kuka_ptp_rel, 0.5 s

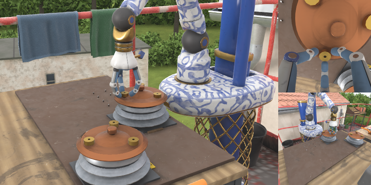R joints -7 17 10 112 -4 51 -60, 451 112 937, 0 0 -100, 18 98 0, 34, tips 0 -25 147, 22 13 146, -21 13 146. Torso joints 495. Base. Camera 955 1092 1361, -46 -81 -36, -87 50 0

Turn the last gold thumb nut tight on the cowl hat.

PTP_REL {A1 9.19, A2 1.03, A3 10.81, A4 0.11, A5 -4.55, A6 0.18, A7 -55.47}
GRIP(32.6)
SET_thumb({thumb_x 0.0, thumb_y 1.5, thumb_z 0.0})
